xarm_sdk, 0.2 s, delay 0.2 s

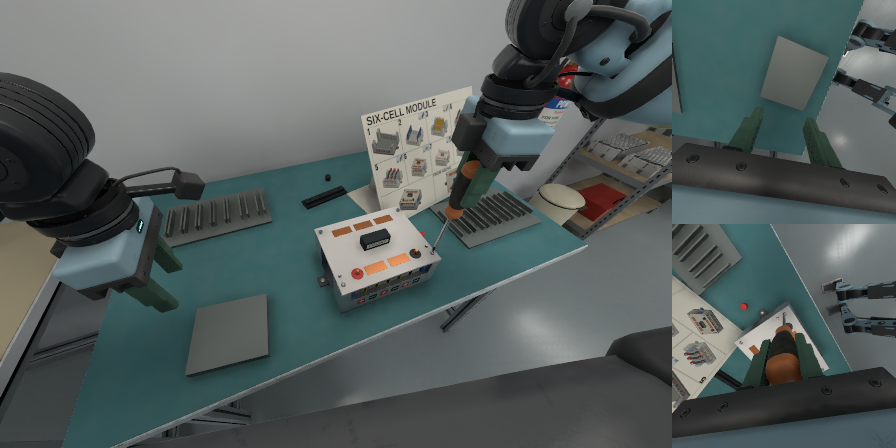R 428 -253 255, -1 -2 -100, -99 15 1, 29. L 371 195 193, -1 0 -100, -98 -21 1, 52. Base. Head -9 47. Camera 186 -12 476, 67 -10 -73, -15 -99 0
right.set_servo_cartesian([427.9, -253.0, 254.9, 179.6, -1.2, -98.5])
right.set_gripper_position(223)
left.set_servo_cartesian([371.5, 194.7, 193.0, 179.5, 0.2, -78.0])
left.set_gripper_position(404)
base.move(0.0, 0.0, 0.0)
head.move(-8.7, 47.0)

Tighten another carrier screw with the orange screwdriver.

right.set_servo_cartesian([429.6, -252.0, 255.7, 178.9, -0.8, -45.2])
right.set_gripper_position(0)
left.set_servo_cartesian([371.4, 194.6, 192.3, 179.5, 0.2, -78.0])
base.move(0.0, 0.1, 0.0)
